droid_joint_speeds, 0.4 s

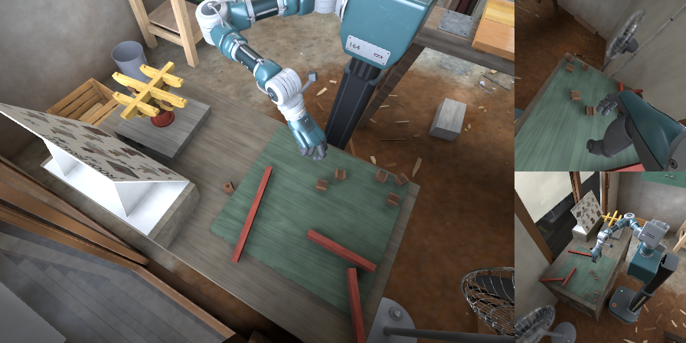R joints 79 44 -86 120 86 -54 -7, 409 23 996, -3 0 -100, 15 99 0, 56, tips 15 11 125, 24 82 125, 6 82 125, -10 40 66, -22 39 59. Torso joints 743. Base. Camera 870 167 1707, -38 -28 -88, -59 81 0

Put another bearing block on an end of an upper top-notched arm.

[-0.18, -0.74, -0.08, -0.44, 0.28, -0.15, -1.00, 0.42, 0.000, 0.000, 0.000, 0.000, 0.000, 0.000, 0.000, 0.000, 0.000, 0.000, 0.000, 0.000, 0.000, 0.000, 0.000, 0.000, 0.000, 0.000, 0.000]
